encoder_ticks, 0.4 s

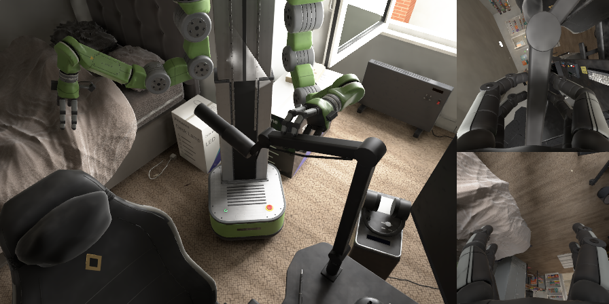R joints 71 -1 72 60 128 139 35, 260 -687 1111, 14 -37 -92, 93 36 0, 126, tips 18 -74 147, 18 74 147, -18 74 147, -18 -74 147. L joints 10 0 42 95 90 -88 -33, 614 70 1266, 64 -77 -9, 23 30 -93, 27, tips 18 30 147, 18 -14 144, -18 -15 144, -18 28 147. Torso joints 771. Camera 1250 -103 1879, -70 1 -72, 5 100 -4
2857,2038,2867,2734,3507,3625,2449,126,18,-74,147,18,74,147,-18,74,147,-18,-74,147,2161,2050,2530,3132,3071,1042,1670,27,18,30,147,18,-14,144,-18,-15,144,-18,28,147,771

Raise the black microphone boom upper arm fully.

2861,2038,2864,2736,3512,3623,2449,126,18,-74,147,18,74,147,-18,74,147,-18,-74,147,2158,2054,2543,3141,3081,1051,1686,13,18,-1,136,18,10,130,-18,11,130,-18,-13,129,772
